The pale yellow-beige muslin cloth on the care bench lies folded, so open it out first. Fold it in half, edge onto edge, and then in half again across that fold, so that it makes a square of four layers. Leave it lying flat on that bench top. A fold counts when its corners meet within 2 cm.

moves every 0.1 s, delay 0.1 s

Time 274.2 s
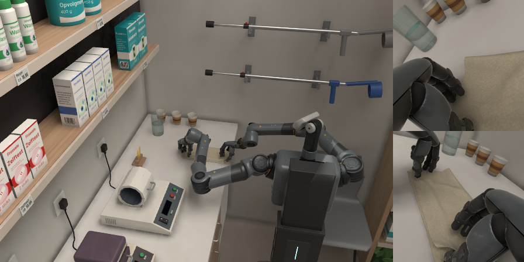C532 R541821693466594492445488583031t516522624i526569625m506570625r487540567e657761665 L485823707498600502552503415040t517480623i526424625m506423625r487460566e504787595

R496500503 Lt499508500m500501500
Lt499507500i500498500
Lt499505500
hold
Lt500502501
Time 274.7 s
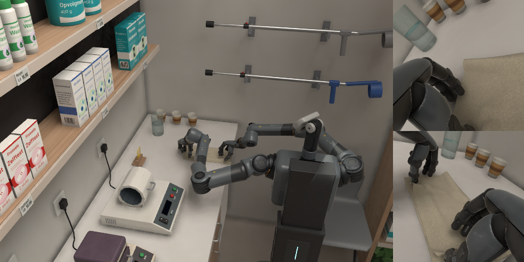C532 R539821695463593491446486583029t517524624i526569625m506570625r487540567e656762665 L485823708498600502552503415047t517487623i526423625m506423625r487460567e504787595

Lt500501501
L500501500
L500495500t500501500i500499499
L501488500t499500500e501507502
L503481501t500496500i500502500m500502500e501511505
L505479502t501491499i500505500m500504499r500500498
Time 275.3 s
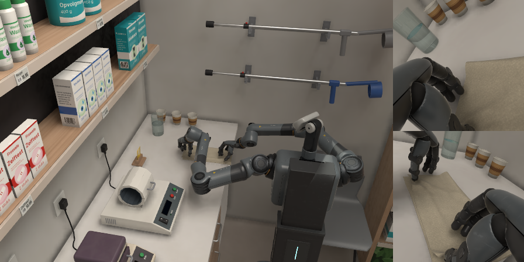C532 R539821695463593491446486583029t517524624i526569625m506570625r487540567e656762665 L485820708498600502552503415048t516487624i526422624m506423625r487460567e504788596

L508483503t501497500i500500501m500499500r500501500
L509489503m500498500r500500501
L506494502i500498500r500500501
hold
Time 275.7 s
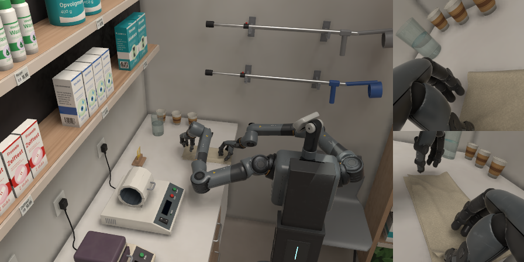C532 R539821695463593491446486583029t517524624i526569625m506570625r487540567e656762665 L488813709498600502552503415043t517482624i526423625m506423625r487460567e504789598

L500500500
hold
R500500500 L500500502500502499500
L500498508499508499500
L501497514498514499500
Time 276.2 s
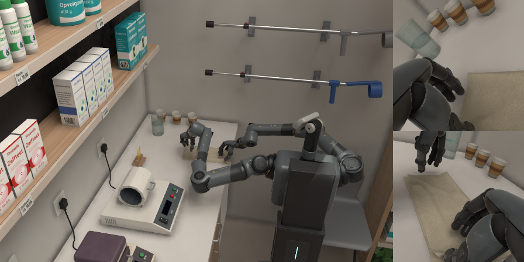C532 R539821695463593491446486583029t517524624i526569625m506570625r487540567e656762665 L488813709499600502551502414043t517483624i526423625m506423625r487460567e504789599

L501498517497517499500
L500498517497517500500
L500498517497517500500
L501499517497517499500
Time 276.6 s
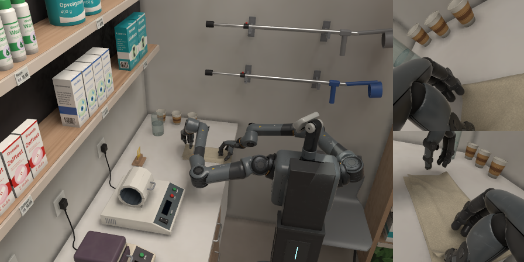C532 R539821695463593491446486583029t517524624i526569625m506570625r487540567e656762665 L488812716500600498529498404043t517483624i526423625m506423625r487460567e502785606

L501500517497517499500
L500501517497517499500e499485522
L499503516498517500500e500485521
L499505514498516500500e501487519
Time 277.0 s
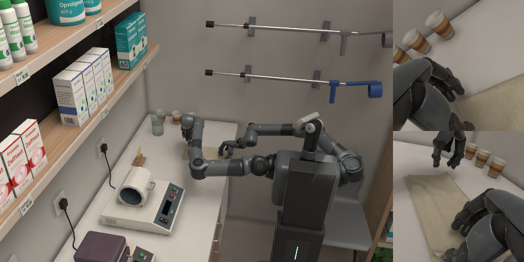C532 R539821695463593491446486583029t517524624i526569625m506570625r487540567e656762665 L488813723500600492503492400043t517483624i526423625m506423625r487460567e502780616

L499508510499512499500
L498511504499508500500
L498509497
L499506492
